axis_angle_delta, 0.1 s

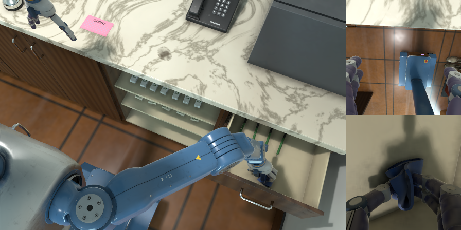R 473 -651 31, -2 -43 -90, 0 -90 43, 18, tips 0 -17 145, 12 18 146, -12 18 147. L 546 225 422, 0 0 -100, 0 -100 0, 126, tips 0 75 145, 12 -74 147, -12 -74 147. Camera 108 -401 1208, 36 15 -92, 40 -92 0

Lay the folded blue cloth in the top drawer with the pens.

right position: 0.0 0.5 0.2; rotation: 0.43 0.76 -0.49 0.1; gripper: 3.7; thumb: 0.0 -1.1 0.0; index: 0.0 0.7 0.0; middle: 0.0 0.8 0.0
left rotation: -0.09 -1.00 0.01 0.1
